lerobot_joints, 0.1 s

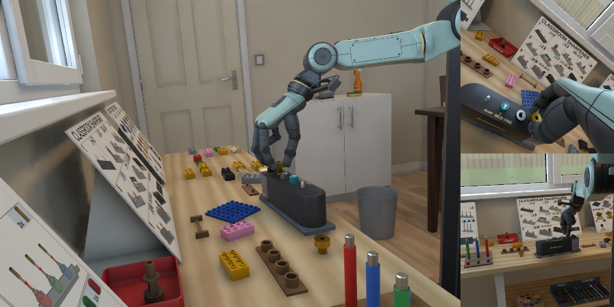R joints 28 -8 96 9 -52 -15, 484 -166 113, 0 1 -100, 96 -29 0, 16, tips 20 39 148, 32 73 149, 8 75 149, -14 52 67. Torso joints 808. Base. Camera 955 542 325, -42 -88 -21, -89 45 -9
{"j1.pos": 28.3, "j2.pos": -8.0, "j3.pos": 95.6, "j4.pos": 9.3, "j5.pos": -51.7, "j6.pos": -14.7, "grip.pos": 14, "thumb_x.pos": 20.2, "thumb_y.pos": 38.6, "thumb_z.pos": 148.0, "index_x.pos": 31.6, "index_y.pos": 73.1, "index_z.pos": 149.5, "middle_x.pos": 8.1, "middle_y.pos": 74.8, "middle_z.pos": 148.8, "ring_x.pos": -13.5, "ring_y.pos": 52.0, "ring_z.pos": 67.0, "t1.pos": 807.7, "forward.pos": 0.0, "left.pos": 0.0, "turn_left.pos": 0.0}

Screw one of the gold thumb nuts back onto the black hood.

{"j1.pos": 24.2, "j2.pos": -8.9, "j3.pos": 96.3, "j4.pos": -2.3, "j5.pos": -50.3, "j6.pos": 4.1, "grip.pos": 1, "thumb_x.pos": 24.8, "thumb_y.pos": 72.3, "thumb_z.pos": 133.8, "index_x.pos": 27.9, "index_y.pos": 55.1, "index_z.pos": 142.5, "middle_x.pos": 7.0, "middle_y.pos": 59.2, "middle_z.pos": 141.5, "ring_x.pos": -13.5, "ring_y.pos": 52.0, "ring_z.pos": 66.9, "t1.pos": 807.7, "forward.pos": 0.0, "left.pos": 0.0, "turn_left.pos": 0.0}
